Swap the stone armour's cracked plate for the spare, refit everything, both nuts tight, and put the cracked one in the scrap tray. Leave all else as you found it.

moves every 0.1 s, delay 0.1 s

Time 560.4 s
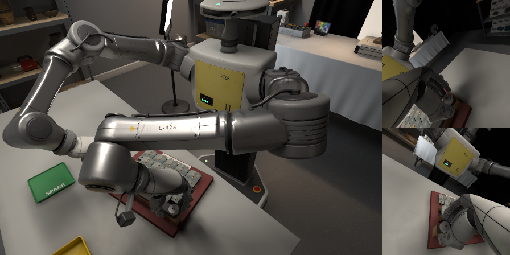C540 R429626362499600498588502548035t514526634i526576636m507576635r489544571e413554428 L482625326498600500412499452034t514474634i526424636m507424635r489457571e542558328

R501493501 L501493501
R502487501500497500500 L501487501500497500500
R502487501500481500500 L501488501500481500500
R502493501500463500500 L501493500500463500500e508497499
R502497500501453500500 L502497499501453500500e515497497
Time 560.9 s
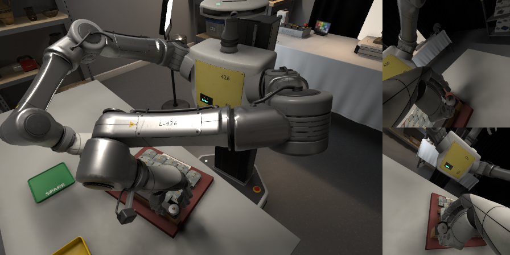C540 R429622362500600498578502562035t514526634i526576636m507576635r489544571e417554424 L482622326498600500422499438034t514474634i526424636m507424635r489457571e544556328

R502499500501451501500 L502498499501451500500e522497495
R502498501501451501500 L502498501501451500500e528496494
R502498502501451501500 L502498502501451500500e536500492
R502499502501451501500 L502499502501451501500e544511489
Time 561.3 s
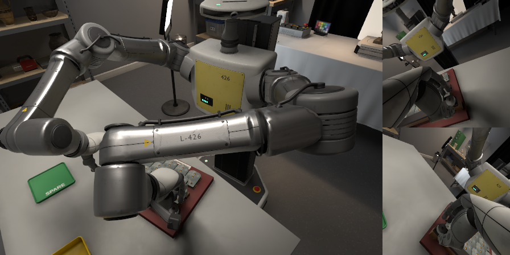C540 R429621361501600499521501598035t514526634i526576636m507576635r489544571e426551417 L482621325500600499480499402034t514474634i526424636m507424635r489457571e556554326

R501499502500451501500 L502500501501451501500e548510492
R501499501500451501500 L502499501501451501500e546499499
R500498502500451501500 L501498501500451501500e543488505
R500499503500451501500 L500498502500451501500e540482510
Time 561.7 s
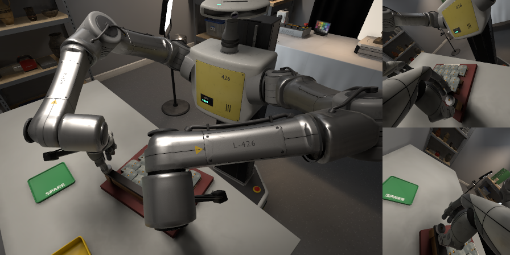C540 R429622361501600499453501588035t514526634i526576636m507576635r489544571e431542419 L484621325500600500547499412034t514474634i526424636m507424635r489457571e575553326

R500498503500451501500 L501498502500450501500e535477514
R500498502500451501500 L501499503500451501500e527469519
R500498502500453500500 L501499503500453501500e515461525
R500499502500463500500 L500498503500464501500
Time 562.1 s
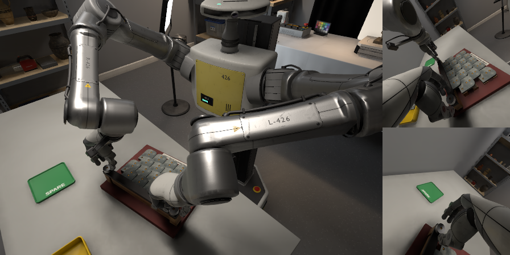C540 R429621361501600500407500538035t514526634i526576636m507576635r489544571e429534428 L484622325501600500593499463034t514474634i526424636m507424635r489457571e587540334

R500499502500475500500e494493513 L499498504499476501500
R500499501500482500500 L499500502499482501500
R500500501500484500500 L500500501499483501500
R500500502499483500500 L501499501499483500500e479469524
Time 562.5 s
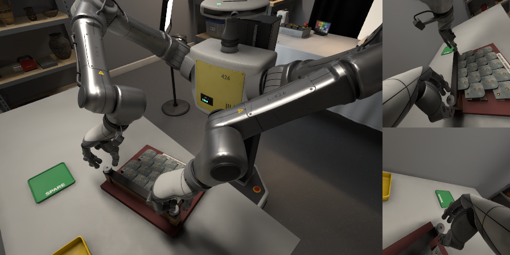C540 R430621361500600501400500502035t514526634i526576636m507576635r489544571e426531433 L484622325500600501600500498034t514474634i526424636m507424635r489457571e582526343

R500499502499483500500 L501498503499483499500e490483514
R500499502500482500500 L501499504500482499500e505504497
R500499500500481500500 L500500503500481500500e515520484
R500500500500480500500 L500500501500480501500e517527479
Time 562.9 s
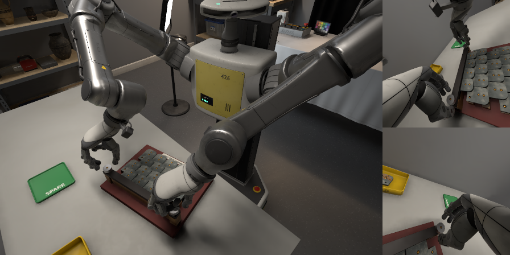C540 R430621361500600502403500477035t514526634i526576636m507576635r489544571e422530438 L485621326502600501597498523034t514474634i526424636m507424635r489457571e584525344

R500499501499480500500 L499499501500479501500e512525482
R499499502499475500500 L499498502500474501500e505524483
R499499503500464500500 L499499502500464500500e493520484
R499500503500455500500 L499499502499456500500
